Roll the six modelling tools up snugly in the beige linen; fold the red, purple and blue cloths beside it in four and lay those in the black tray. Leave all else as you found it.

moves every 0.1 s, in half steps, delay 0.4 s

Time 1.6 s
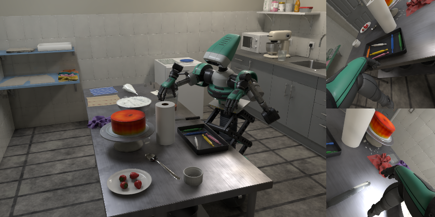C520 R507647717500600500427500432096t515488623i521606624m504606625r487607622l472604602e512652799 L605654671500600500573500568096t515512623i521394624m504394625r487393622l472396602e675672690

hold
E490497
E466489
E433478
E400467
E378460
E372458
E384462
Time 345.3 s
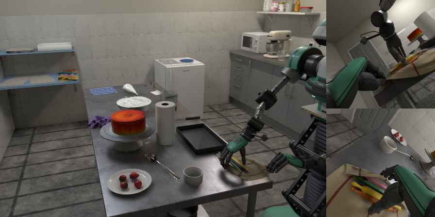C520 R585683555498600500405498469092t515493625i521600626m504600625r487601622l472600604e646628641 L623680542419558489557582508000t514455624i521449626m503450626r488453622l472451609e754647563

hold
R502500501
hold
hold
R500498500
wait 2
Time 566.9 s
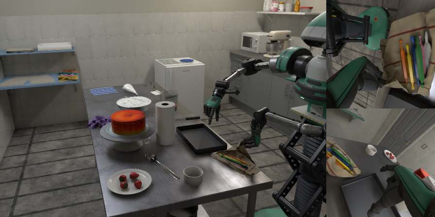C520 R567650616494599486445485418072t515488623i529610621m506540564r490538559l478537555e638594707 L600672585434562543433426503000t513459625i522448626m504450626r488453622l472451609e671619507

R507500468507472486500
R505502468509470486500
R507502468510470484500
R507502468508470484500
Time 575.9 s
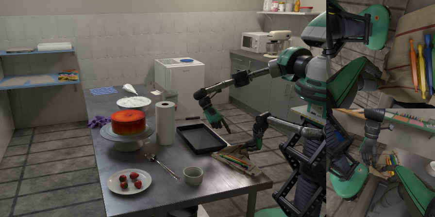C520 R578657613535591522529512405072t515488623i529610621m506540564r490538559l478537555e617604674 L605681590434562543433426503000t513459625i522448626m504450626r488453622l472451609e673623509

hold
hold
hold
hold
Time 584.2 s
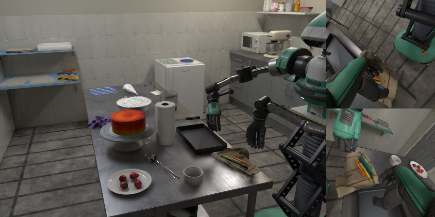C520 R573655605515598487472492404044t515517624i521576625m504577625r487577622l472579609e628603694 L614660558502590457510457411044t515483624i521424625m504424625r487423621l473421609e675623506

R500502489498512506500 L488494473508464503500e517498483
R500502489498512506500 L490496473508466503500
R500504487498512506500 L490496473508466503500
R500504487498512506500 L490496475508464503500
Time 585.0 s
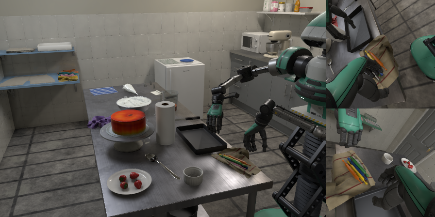C520 R573656600506598483457488410044t515517624i521576625m504577625r487577622l472579609e630603696 L610658548517594471553466422044t515483624i521424625m504424625r487423621l473421609e682624500

R503508486501512504500 L491506484505468515500
R501508485501512504500 L491506484505468517500
R501508485501512504500e494502492 L490508486505468517500
R500508483502512505500 L489508488507468517500
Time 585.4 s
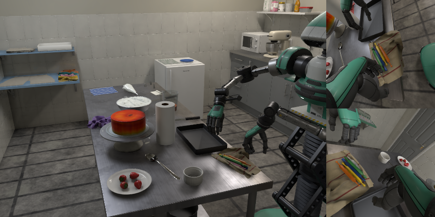C520 R572657598502598483450486415044t515517624i521576625m504577625r487577622l472579609e630604695 L608659544519596480573473437044t515483624i521424625m504424625r487423621l473421609e687625498

R498508482502512505500 L489508488507468517500
R500510483501512503500 L490508486505468517500
R499508485501512503500 L490506486505468515500
R499508485501510504500 L491508488505468515500
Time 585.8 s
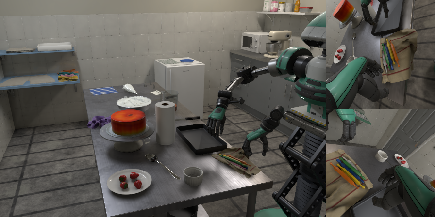C520 R572659595497599484443485419044t515517624i521576625m504577625r487577622l472579609e629604694 L605660541512599488588484455044t515483624i521424625m504424625r487423621l473421609e694628497

R499508485501512504500 L489508488505466517500
R501510485501512504500 L489508488505466517500
R501510485502512505500 L489506488505468517500
R500508487502510505500 L491506488504472514500
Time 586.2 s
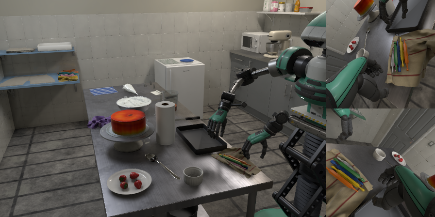C520 R571661591494599485437485424044t515517624i521576625m504577625r487577622l472579609e628608691 L603662539502600495597496477044t515483624i521424625m504424625r487423621l473421609e699631498

R500506487501508503500 L493506491504476512500
R498504493501506503500 L496504494503482510500
R499502496501504503500 L497504497500488506500
R501502498
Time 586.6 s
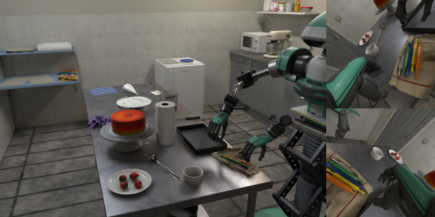C520 R571663588489599487431483430044t515517624i521576625m504577625r487577622l472579609e628611688 L600663536491600498600509503044t515483624i521424625m504424625r487423621l473421609e704635501

R500500500500502500500 L500500500500498500500
hold
hold
R501504498504500495500 L501502503501498496500
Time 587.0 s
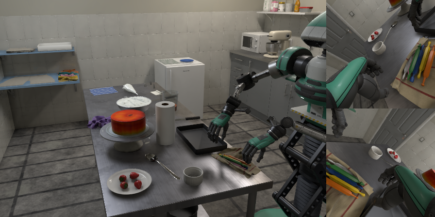C520 R571664587487598488429482432044t515517624i521576625m504577625r487577622l472579609e628613687 L599664535486599498598514513044t515483624i521424625m504424625r487423621l473421609e705636503

R499508496508502490500 L504508506502494488500
R499512491512504485500 L504514508505490480500
R500518489517506481500 L503518510506488477500
R500518487521506478500 L505518510507488475500
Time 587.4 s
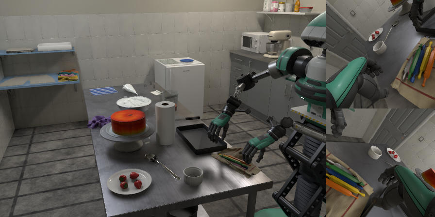C520 R571664587488599488428483433044t515517624i521576625m504577625r487577622l472579609e628613686 L599664535486599498598514513044t515483624i521424625m504424625r487423621l473421609e705637503

R500518489521506478500 L507520511505488474500
R500516489518508479500 L507518509505486474500
R501518490518506479500 L506520508507486475500
R501520492517506481500 L504520506505488479500
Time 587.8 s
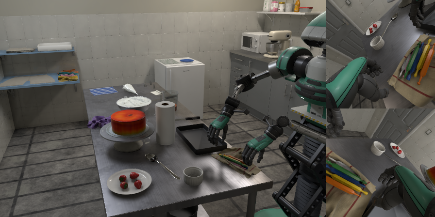C520 R571667585499600498425499434044t515517624i521576625m504577625r487577622l472579609e624614679 L600667537500600501598499521044t515483624i521424625m504424625r487423621l473421609e699638507

R498522493513504486500 L502522505504492482500
R498524495 L501524503501496490500
R499526497503500499500 L498526499
R499524497 L498524499500500500500
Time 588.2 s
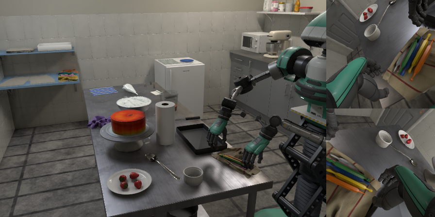C520 R572671584516598511423519439044t515517624i521576625m504577625r487577622l472579609e620614669 L602672539518598507594481529044t515483624i521424625m504424625r487423621l473421609e693638511

R496520499 L496520499
R494516498 L495514496
R494512498 L494512494
R492508493 L492508493
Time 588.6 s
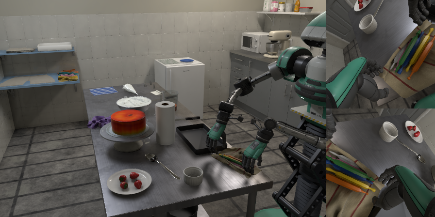C520 R572677583521597516424526441044t515517624i521576625m504577625r487577622l472579609e620615665 L602678539525597508591474532044t515483624i521424625m504424625r487423621l473421609e692638513

R490504492 L488504492
R488502492 L488502492
R486502493 L488502492
R484500490e493492485 L486502491
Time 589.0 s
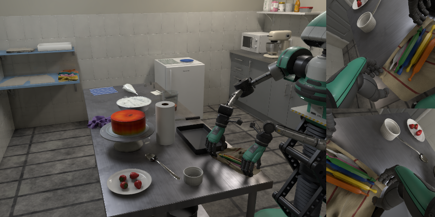C520 R570680582520597516424526441044t515517624i521576625m504577625r487577622l472579609e620616663 L601680538524597508591474532044t515483624i521424625m504424625r487423621l473421609e692638513

R486500491 L486502491
R486500491 L486500491
R486500491 L486500491
R487498489 L486500491
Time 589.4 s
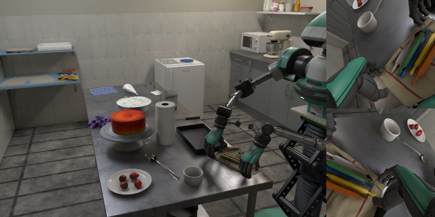C520 R568681581521597516423526441044t515517624i521576625m504577625r487577622l472579609e619616660 L599681537524597508591474532044t515483624i521424625m504424625r487423621l473421609e690638513

R486500491 L489500490
R490500492 L491500490
R493500495 L492500493
R496500499
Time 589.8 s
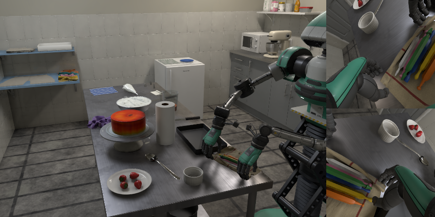C520 R565681579521597516423526441044t515517624i521576625m504577625r487577622l472579609e618615656 L596681535524597509591474532044t515483624i521424625m504424625r487423621l473421609e687637514

R498500499
hold
hold
R502494501497502501500t500503500i500497500m500497500r500497500l500497500 L503494499499500502500t500497500i500503500m500503500r500503500l500503500
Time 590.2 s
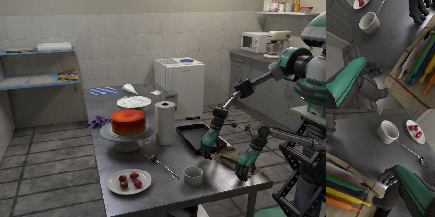C520 R563681577520597516423526441044t515517624i521576625m504577625r487577622l472579609e618615654 L594681533524597508591474532044t515483624i521424625m504424625r487423621l473421609e686636514

R502488501496502505500t500508500i500491500m500492500r500491500l500492500 L503488499498498506500t500492500i500508500m500508500r500508500l500509500
R501482503493502508500t500509500m500491500l500492500 L502482501496496511500t500494500i500506500m500506500r500506500l500506500
R503478503492504512500t500509498i500496499m500498499l500494500 L505478504495496513500t500495500i500502500m500501500r500505500l500505500
R506484506488504515500t500501500i500498500m500499500l500499500 L513482511494498517500t500499500i500502500m500502500
R509492510488502517500t500502500i500497500m500496500r500496500l500496500 L522492516491498520500t500496500i500505500m500505500r500505500l500505500e540510489
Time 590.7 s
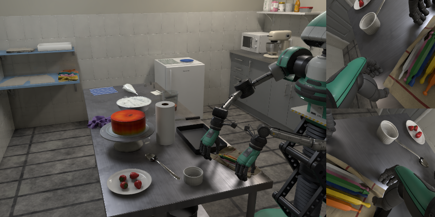C520 R563680577520597515423525441041t515519624i521574625m504575625r487575622l472577609e618615655 L594681533523597508592475532041t515481624i521425625m504425625r487425621l473423609e687636513

R511498510485500518500m500496501 L526500522490498522500t500496500m500505500
R511502510485500520500t500501500i500499500m500498500 L526502522492498523500t500498500i500502500m500501500
R509510510488500515500t501512497i500493498m500498499 L521508518494498517500t500495499i500503499m500501500
R508514507493500508500t500501500i500499500m500498500 L514514513497500509500t500498500i500501500m500502500
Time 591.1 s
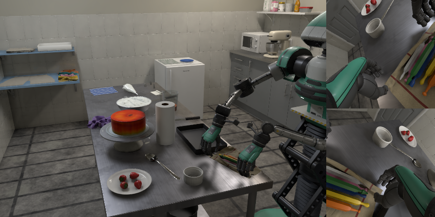C520 R563677578511599508420513442027t515527624i521567625m504570625r487568622l472570609e620616663 L595677534512599505593487535030t515476624i521431625m504430625r487431621l472429609e693638512

R506516502t500503500i500498500m500498500 L506518506499500504500t500497500i500502500m500501500
R502518501t500508498i500496499m500496499 L502518501t500494498i500504499m500502499
R500516500t500498501i500502500m501500500 L500516500t500501500i500501500m500501500
R500514500m500501500 L500514500i500499500
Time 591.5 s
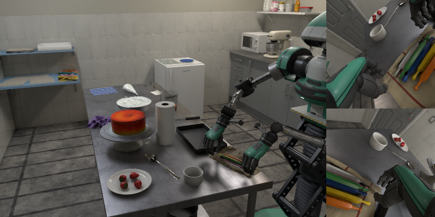C520 R565678579499600499419498441016t516533623i521562624m504565625r487565622l472567609e623618670 L599678538498600499593502536021t515471624i521435625m504434625r488435621l472433609e701641511

R500510500m500502501 L500510500
R500508500 L500506500
hold
hold
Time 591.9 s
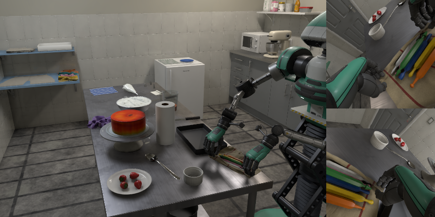C520 R565682580498600498419497441016t515533624i521563625m504564625r488565622l472567609e624620670 L600682538497600499593503536018t515469624i521437625m504436625r488435621l472433609e702641512

hold
R502500501
R502502501 L500502500
R500502500
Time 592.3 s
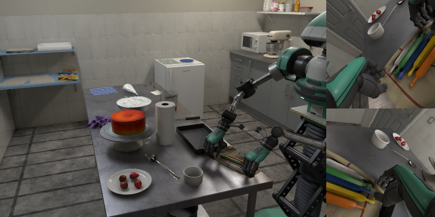C520 R565683580498600498419497441019t515530624i521564625m504564625r488565622l472567609e624620670 L600683538497600499593503536020t515471624i521436625m504436625r488435621l472433609e702641512

R500502500 L500502500
R500504500 L500502500
L500504500m500499500
R500502500
Rt500499500
